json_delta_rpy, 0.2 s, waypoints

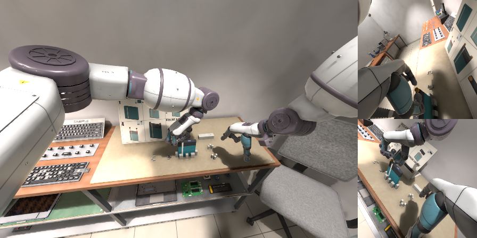R 491 -367 142, 0 0 -100, 97 23 0, 83, tips 21 -14 152, 22 126 154, 8 55 93. L 594 -129 132, 0 0 -100, 28 -96 0, 15, tips 25 -33 133, 26 -81 135, 9 -55 85. Camera 204 -22 587, 77 -21 -61, -26 -97 0

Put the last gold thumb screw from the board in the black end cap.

{"right": {"position": {"x": 0.0, "y": -0.1, "z": -0.1}, "thumb": {"thumb_x": -0.2, "thumb_y": 0.3, "thumb_z": 0.1}, "index": {"index_x": -0.1, "index_y": 1.5, "index_z": -0.8}, "middle": {"middle_x": 0.0, "middle_y": 0.1, "middle_z": 0.0}}, "left": {"position": {"x": 0.1, "y": -0.3, "z": 0.0}, "grip": 0.12, "thumb": {"thumb_x": -0.5, "thumb_y": -1.4, "thumb_z": 0.8}, "index": {"index_x": -0.1, "index_y": -0.8, "index_z": -0.1}, "middle": {"middle_x": 0.0, "middle_y": 0.6, "middle_z": 6.5}}}
